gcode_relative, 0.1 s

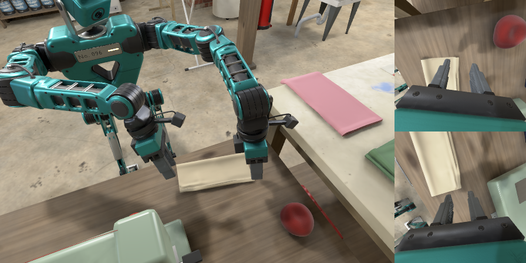R 582 110 873, 33 21 -92, 93 -24 28, 34. L 654 326 854, 17 11 -98, 92 -38 12, 44. Camera 895 99 1355, -63 19 -75, 35 94 -5

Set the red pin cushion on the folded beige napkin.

T1 G91 G1 X-14.3 Y-18.0 Z6.5
T2 G91 G1 X3.7 Y1.2 Z1.1 A2.2 B-2.0 C-2.7 S49.9
